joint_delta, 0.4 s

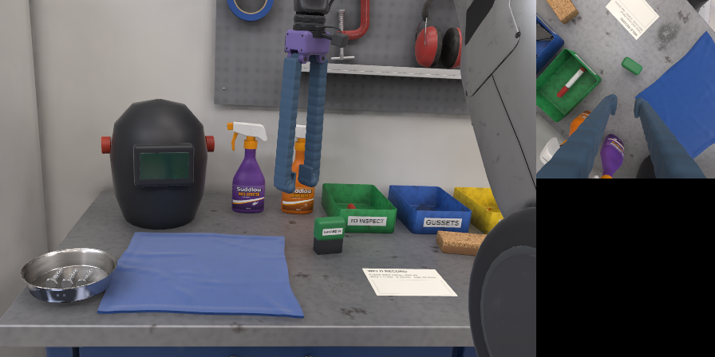R joints 38 37 81 0 59 -32, 653 -496 136, 3 -3 -100, 11 99 -3, 45. Torso joints 164. Camera 30 349 435, 61 -74 -28, -76 -65 5

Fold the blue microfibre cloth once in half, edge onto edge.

R474518525500484469501
